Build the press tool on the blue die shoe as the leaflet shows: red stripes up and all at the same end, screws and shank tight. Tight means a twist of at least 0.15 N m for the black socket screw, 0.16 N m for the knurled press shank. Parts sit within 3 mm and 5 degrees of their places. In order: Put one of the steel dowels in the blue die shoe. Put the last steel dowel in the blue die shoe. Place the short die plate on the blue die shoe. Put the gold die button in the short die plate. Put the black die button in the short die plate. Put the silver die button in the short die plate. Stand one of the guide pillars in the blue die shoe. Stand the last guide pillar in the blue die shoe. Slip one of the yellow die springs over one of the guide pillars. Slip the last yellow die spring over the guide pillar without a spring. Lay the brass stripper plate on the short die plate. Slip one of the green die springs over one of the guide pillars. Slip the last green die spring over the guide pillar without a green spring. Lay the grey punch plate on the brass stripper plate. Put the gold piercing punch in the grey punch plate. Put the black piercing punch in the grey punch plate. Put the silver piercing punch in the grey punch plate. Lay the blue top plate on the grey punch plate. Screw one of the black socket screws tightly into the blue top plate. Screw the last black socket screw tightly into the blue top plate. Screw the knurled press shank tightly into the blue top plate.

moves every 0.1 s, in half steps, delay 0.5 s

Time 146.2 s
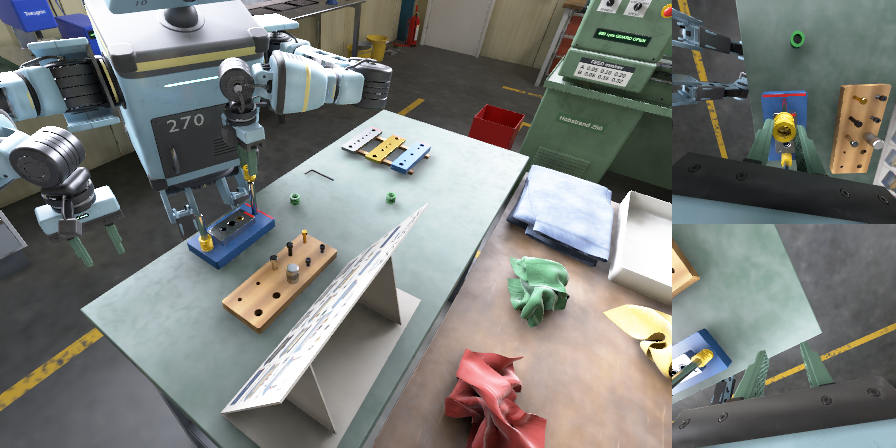C542 R396630366500600500424500435043e318570373 L451623434500600500565500424028e522578463

L502500498
L502502498
L502504498
L500506500
L500508500
L500510500
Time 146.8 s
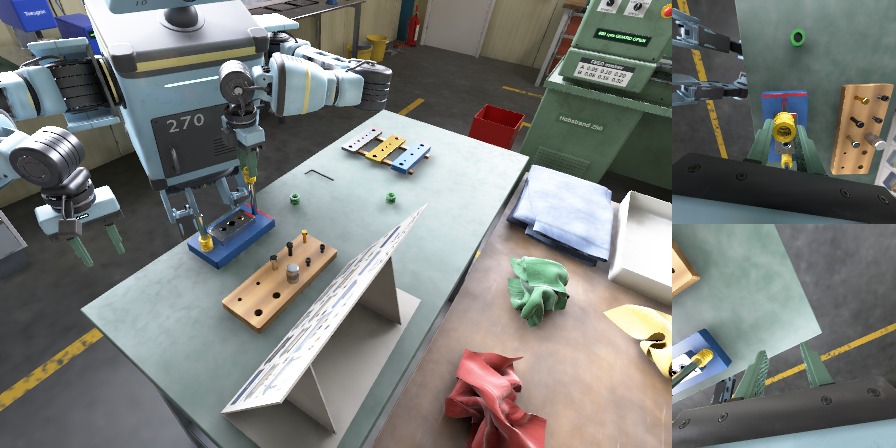C542 R396630366500600500424500435043e318570373 L451624434500600500565500424028e522579463

L500510500
L500508500
L500508500
L500508500
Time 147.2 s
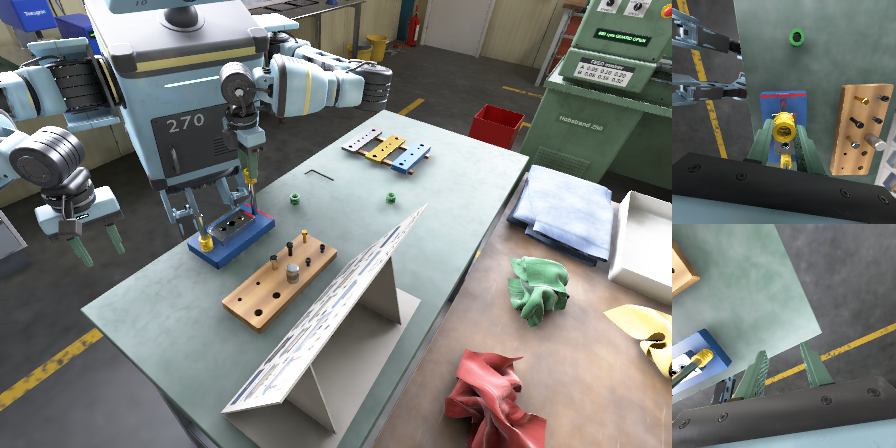C542 R396630366500600500424500435043e318570373 L451625434500600500565500424028e522580463

hold
hold
hold
L500512500
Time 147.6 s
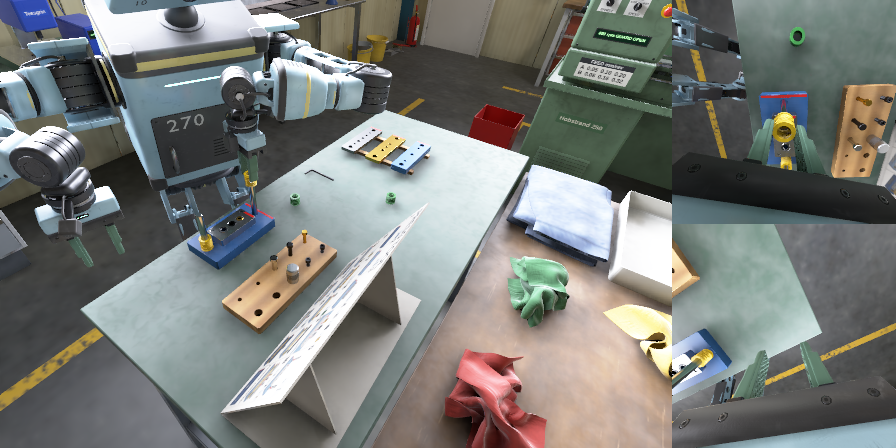C542 R396630366500600500424500435043e318570373 L451627434500600500565500424028e522581463

L500528500
L500542500
L500550500
L500556500
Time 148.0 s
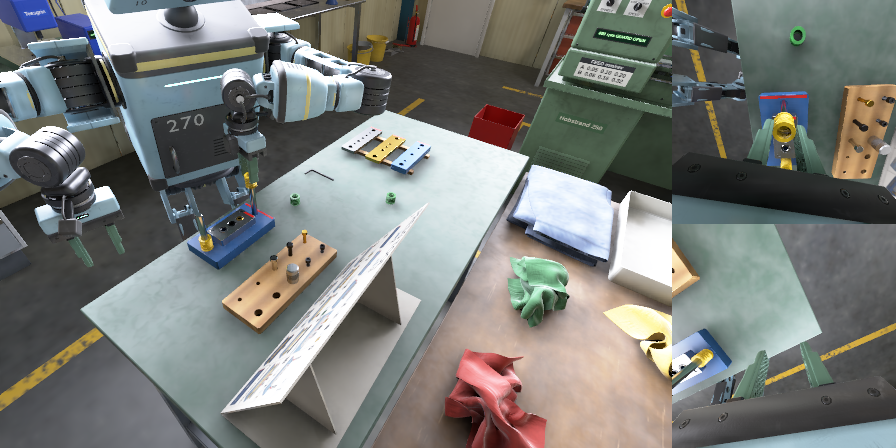C542 R396630366500600500424500435043e318570373 L451628434500600500565500424028e522582463

L500556500
L500552500
L500544500
L500534502
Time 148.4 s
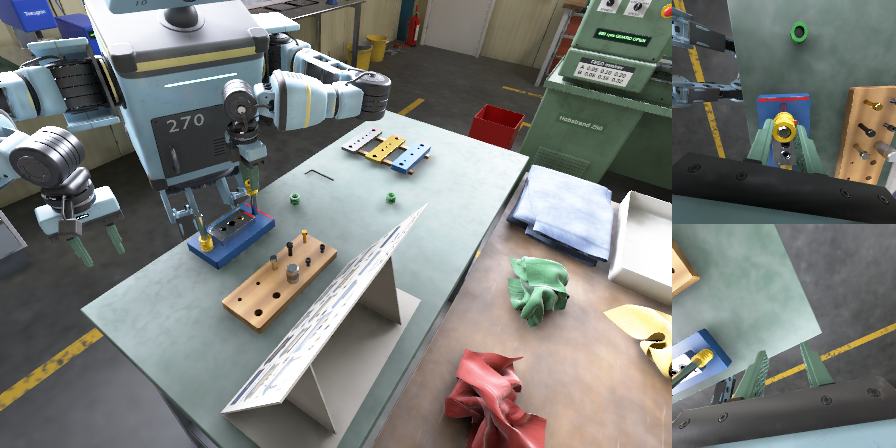C542 R396630366500600500424500435043e318570373 L451637434500600500565500424028e522587464

L500522500
L500512500
hold
hold
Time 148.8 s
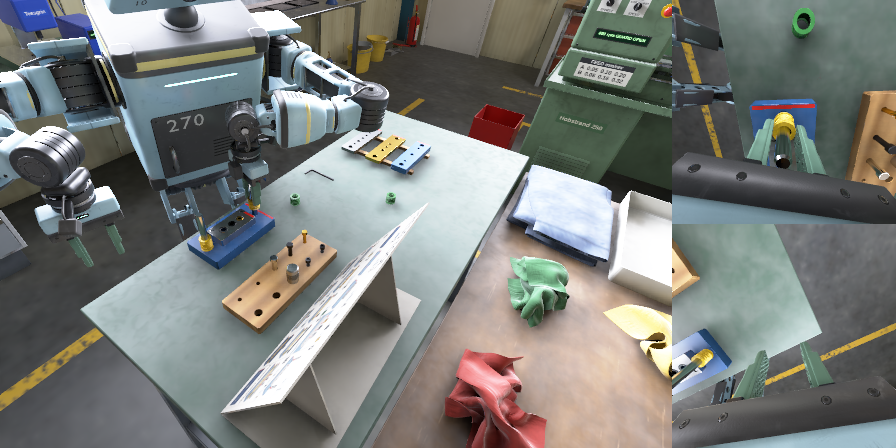C542 R396630366500600500424500435043e318570373 L451647434500600501565500424028e522592465

hold
L500500500500500500515
hold
hold
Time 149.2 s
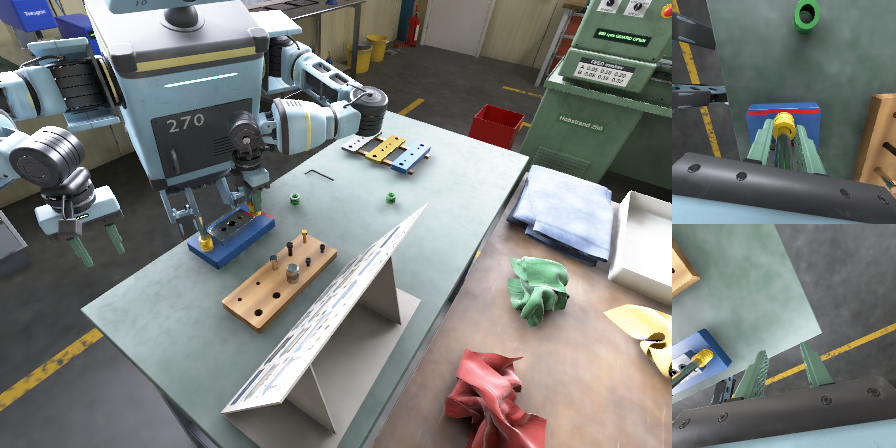C542 R396630366500600500424500435043e318570373 L451651434500600500565500424028e522595465

hold
L500490500
L500472500e502476498
L500452500
L502434500
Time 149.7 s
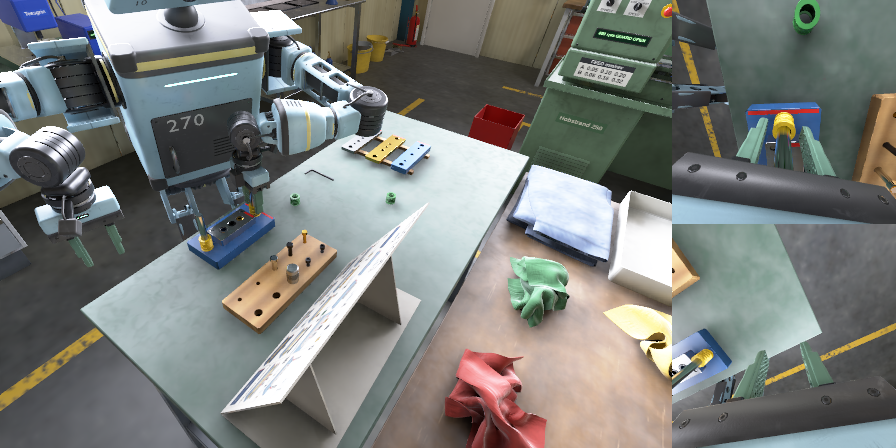C542 R396630366500600500424500435043e318570373 L451651434500600500565500424043e522596465

L512424505
L525420510
L547438519
L568468527
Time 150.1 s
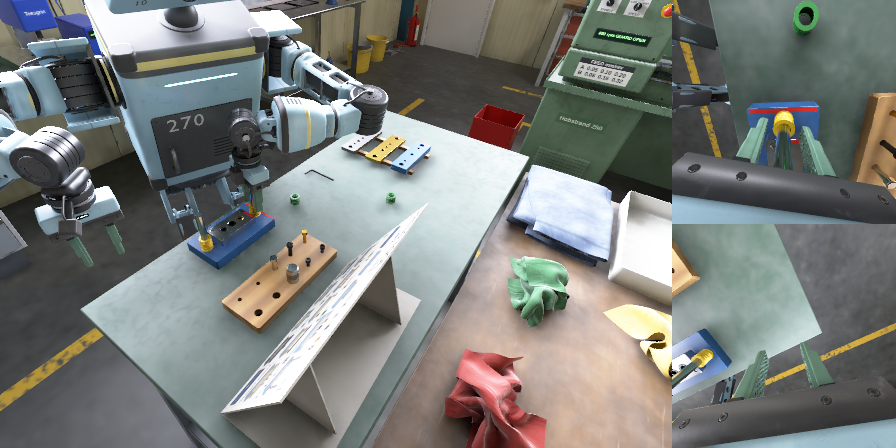C542 R396630366500600500424500435043e318570373 L451648434500600500565500424043e522593465

L580494531
L580510531
L563520524
L535528512
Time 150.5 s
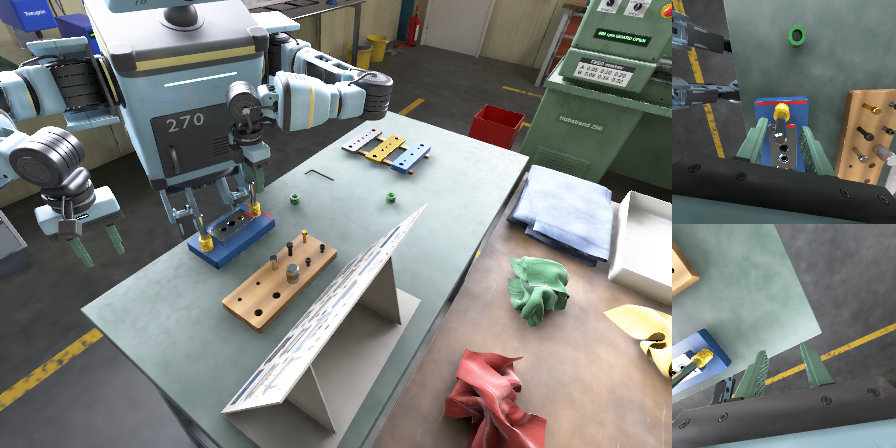C542 R396630366500600500424500435043e318569373 L454632435500600500565500424043e524584466

L516526505
hold
L500504500
hold
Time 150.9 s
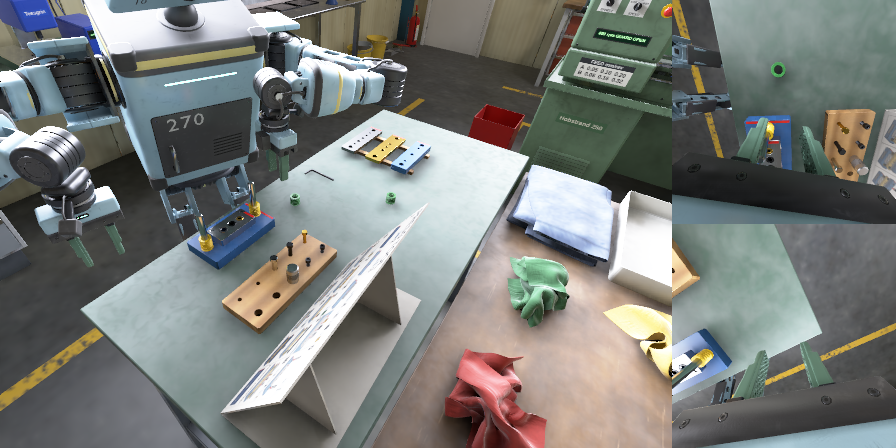C542 R396630366500600500424500435043e318569373 L470629441500600500565500424043e534583482

L500500500
B498499505
B493495518
B486491535
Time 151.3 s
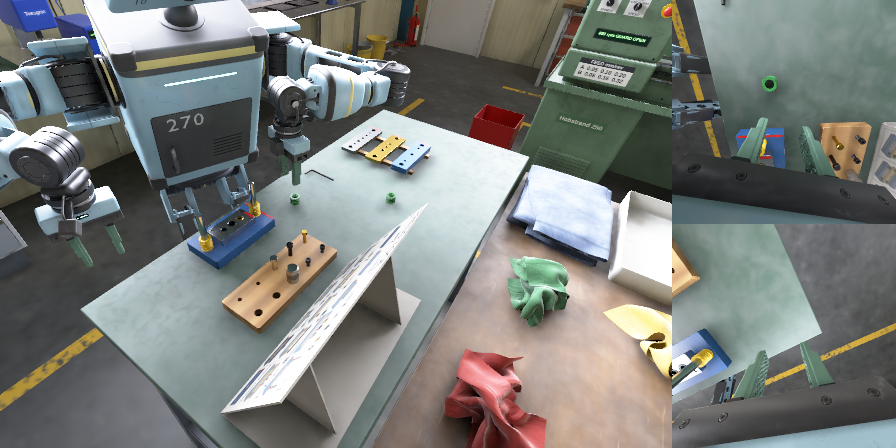C542 R396630366500600500424500435043e318569373 L475634443500600500565501424043e537586488

B480486550
B477484560
B476483563
B478484558
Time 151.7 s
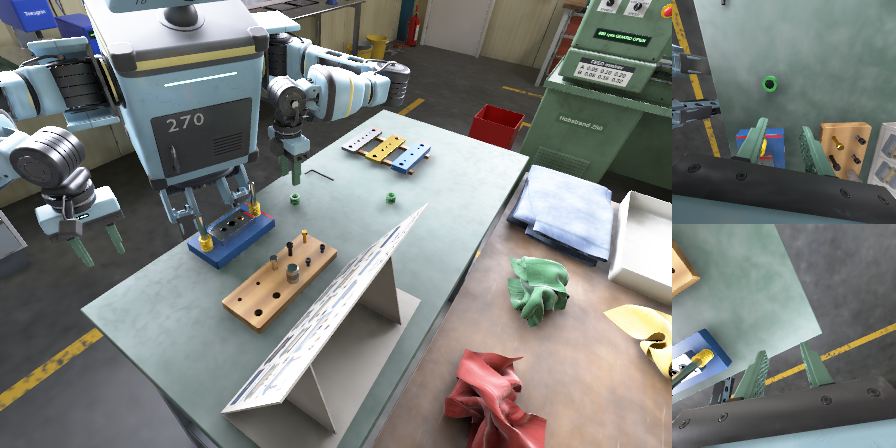C542 R396630366500600500424500435043e319569372 L475634443500600500565500424043e537586489

B482487547
B488492531
B495497513
hold
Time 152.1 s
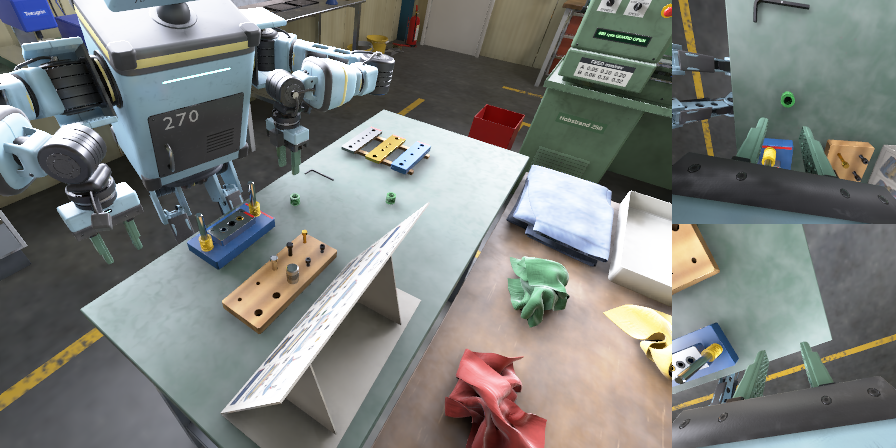C542 R405630369500600500434500425043e327569365 L472634457500600500575500434043e527586511

hold
hold
hold
hold
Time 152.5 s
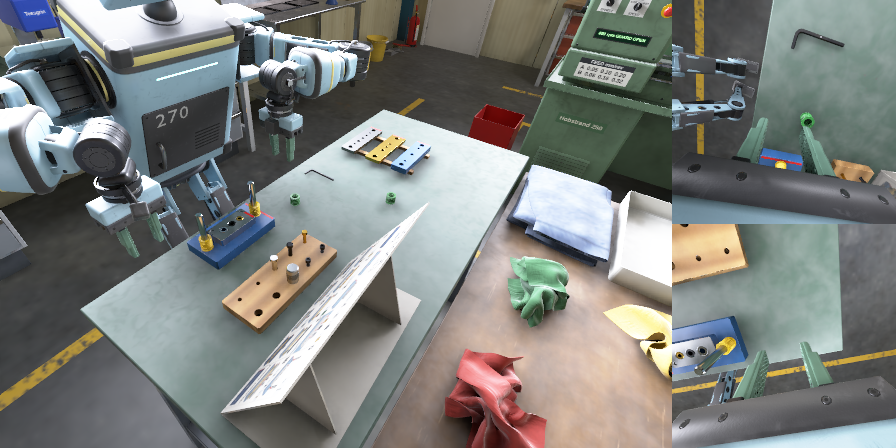C542 R412630374500600500445500416043e337569359 L466634470500600500584500445043e514586531

hold
hold
R492478493 L508478507500500500531
R479460483 L519462515
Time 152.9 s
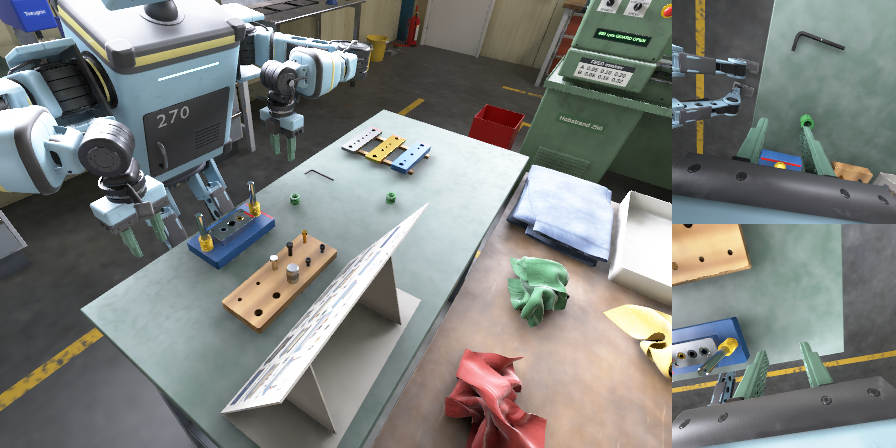C542 R413630374500600500445500416043e337569358 L467634470500600500584500445043e514586532

R456472461 L546476535
R439500446 L571502555
R451522455 L582516564
R472532474 L584518566
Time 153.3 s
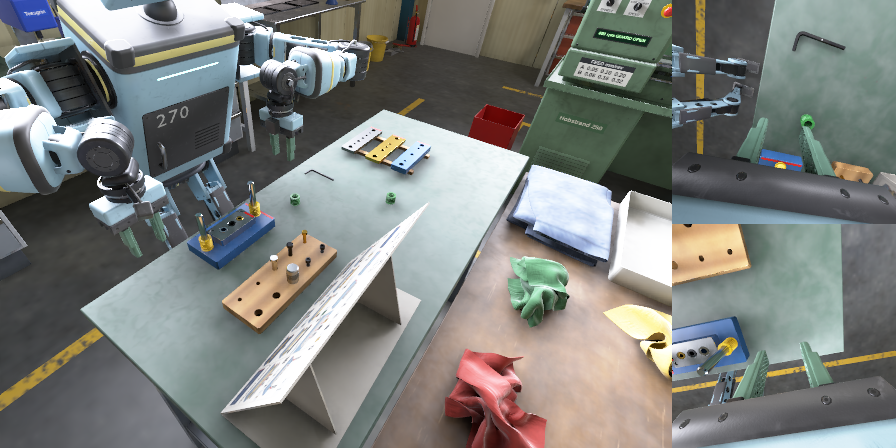C542 R413630374500600500445500416043e337569358 L467634470500600500584500445043e513586532

R489524489500500502500 L584518566
L584518566
L584518566500502500500e468494588
L582520566e467492576
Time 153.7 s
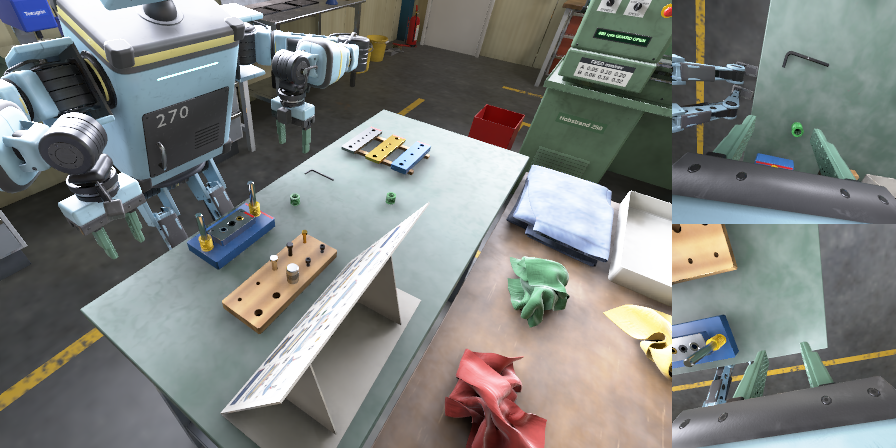C542 R405625366501600500445500416043e327572361 L476630477500600500584500445074e514584545

L582520566e468494566
L584520566
L584518566500500498500
L584518566
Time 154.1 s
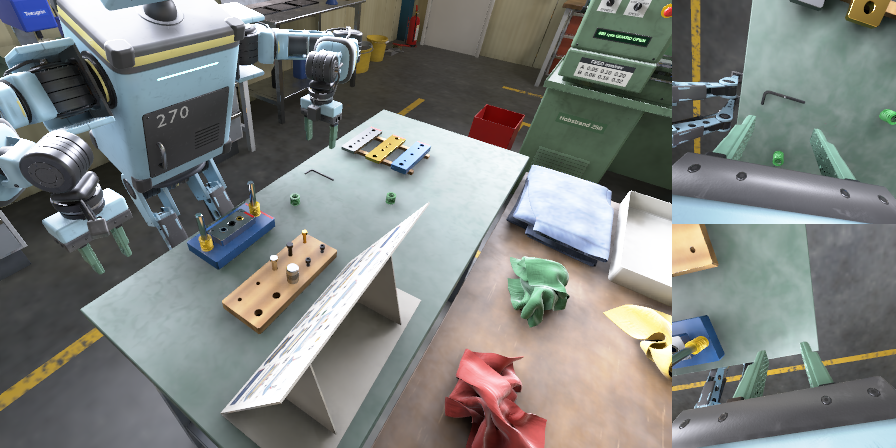C542 R401630363500600500445500416043e323574362 L494634492499600500584501445074e509585568

L584518564
L584518564
L584520564
L582520562
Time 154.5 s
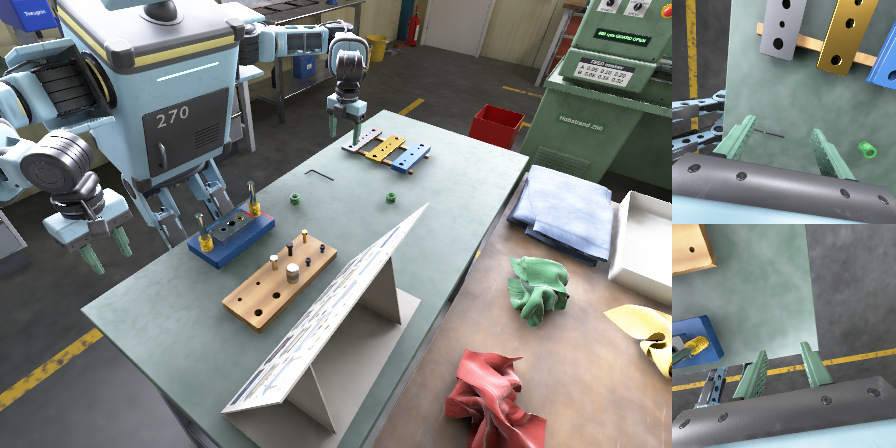C542 R401630363500600500445500416043e324574362 L512638506499600500583501444074e502584583

L572520557
L557522546
L532526526500502498500
L513528511
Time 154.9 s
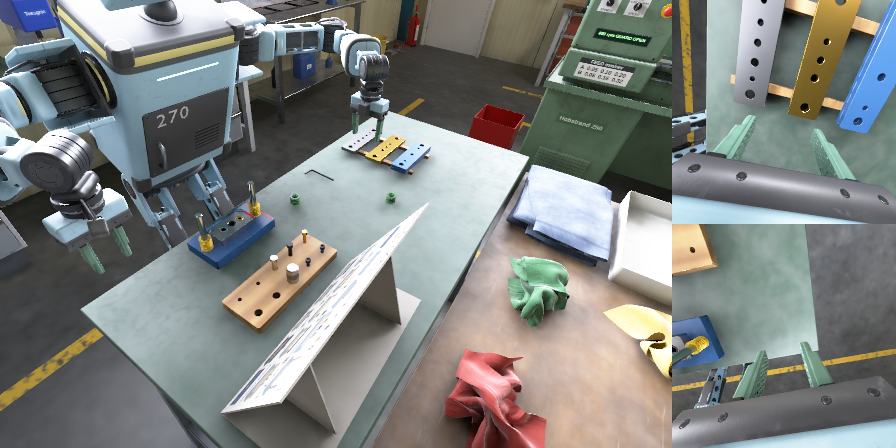C542 R401630363500600500445500416043e323574362 L531642521499600500583501444074e497584590

L504518502
hold
hold
hold
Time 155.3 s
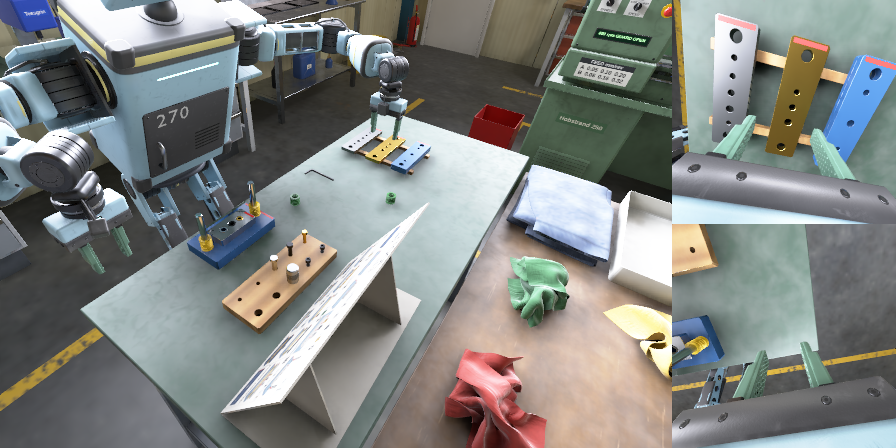C542 R401630363500600500445500416043e324574362 L546647533499600500583501444074e496585591

L502512498
L504526494
L504536494502500502500
L504538496e509506487
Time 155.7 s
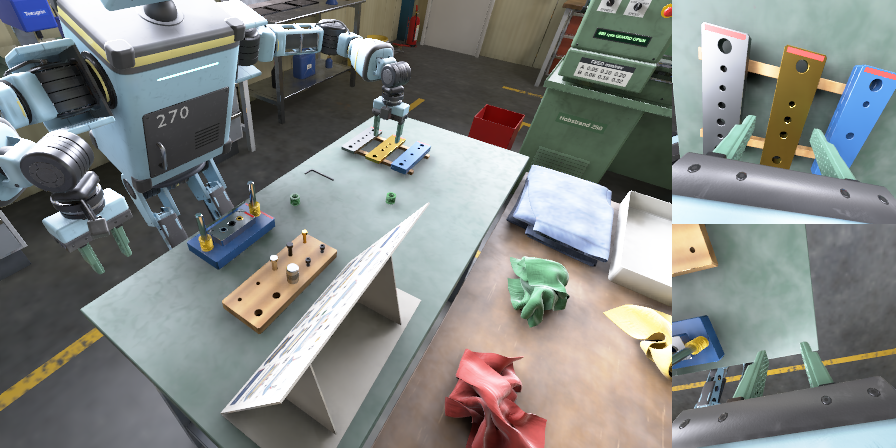C542 R401630363500600500445500416043e324574362 L548650534500600500583500444074e496586591

L502534500500500500500e504498494
L502524500e502502496
L500512500
hold
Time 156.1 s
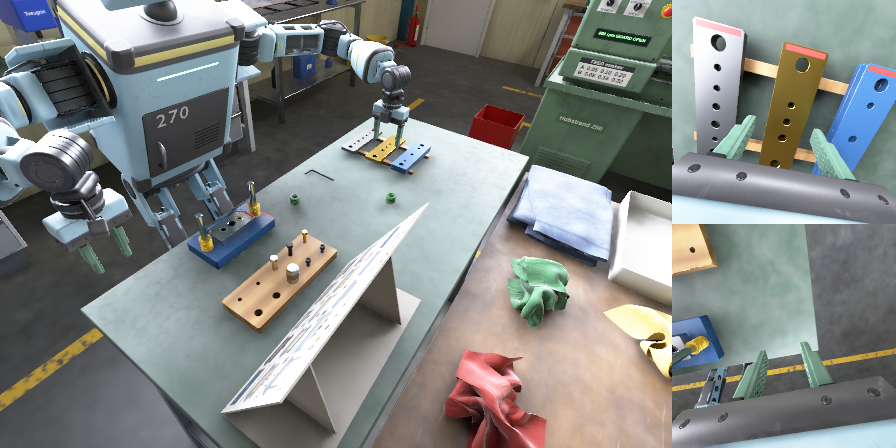C542 R401630363500600500445500416043e324574362 L549655533499600501583501444074e497587589

hold
hold
L500500500500500500460
L500500500500500500460
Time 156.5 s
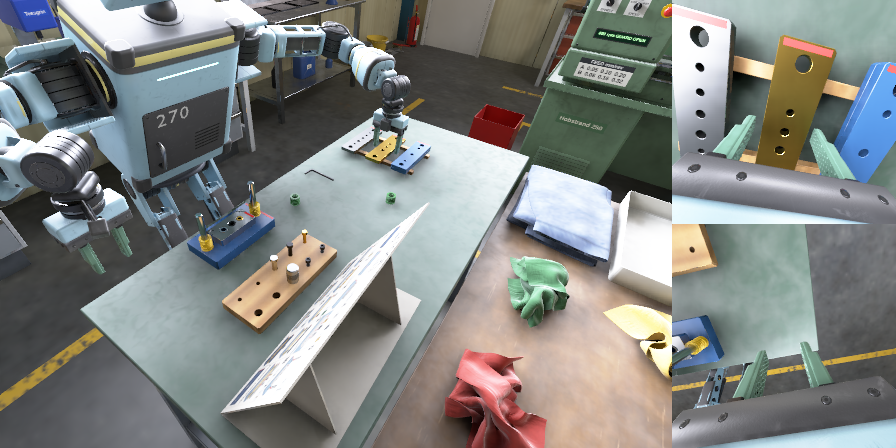C542 R401629363500600500445500416043e324574362 L549661533499600501583501444074e498587588

L500500500500500500460
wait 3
L500500500500500500460
L500500500500500500490
L500500500500500500490
L500500500500500500490
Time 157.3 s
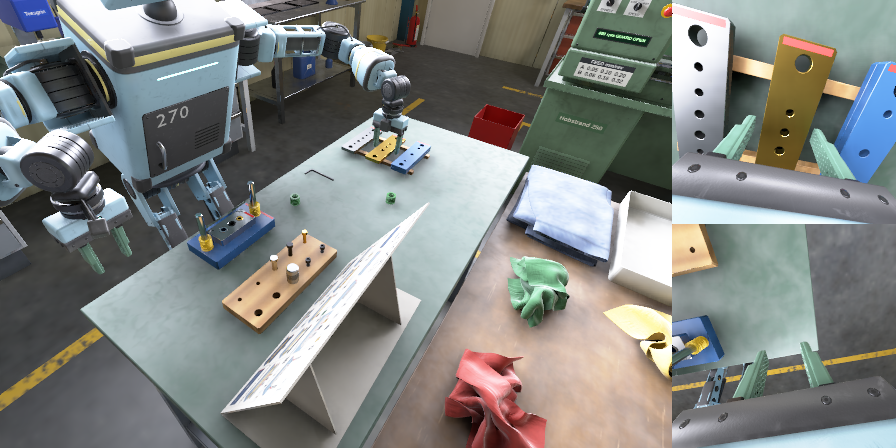C542 R401630363500600500445500416043e324574362 L549661533499600501583501444072e498588588

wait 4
L498480500
L496458498
L487432481
L468418464
L448432442
L433454427
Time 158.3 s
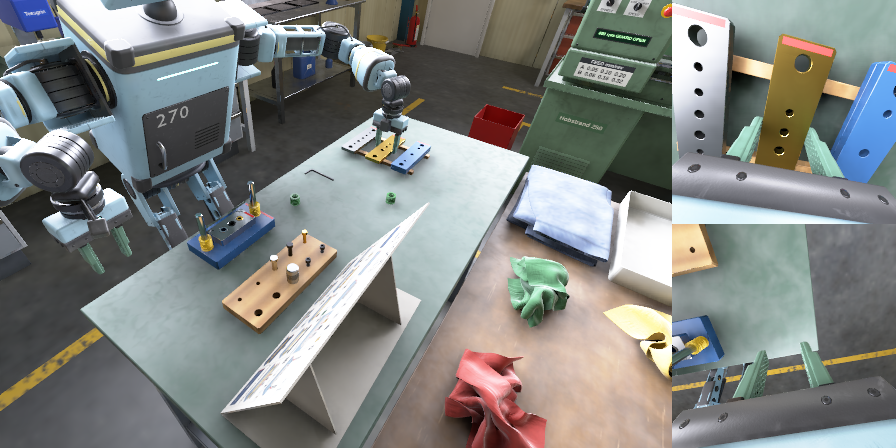C542 R401630363500600500445500416043e324574362 L549661533499600501583501444056e498588588

L427470421
L427472419e520498471
L425472419e525496462
L423472419e527498454
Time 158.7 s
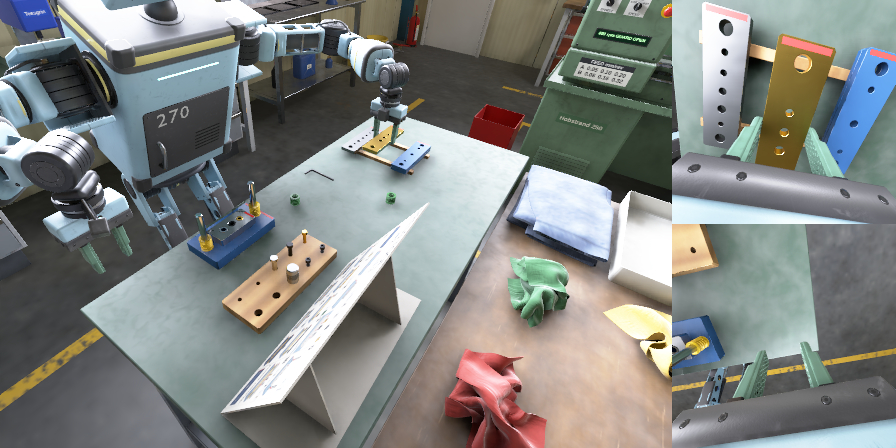C542 R401629363500600500445500416043e324574362 L544648528500600501583501444056e498585589

L423472421e528502448
L423472421e528502442
L423474421e531500430
L423474419e529500422
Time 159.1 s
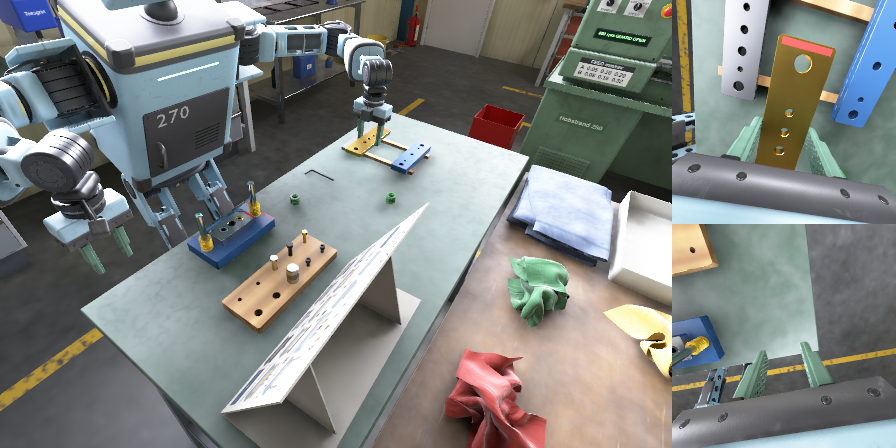C542 R401630363500600500445500416043e324574362 L529642511500600501583501444056e501585584

L423474421e526498416
L423472421e522494413
L423476423e516496403
L425474421e511494398
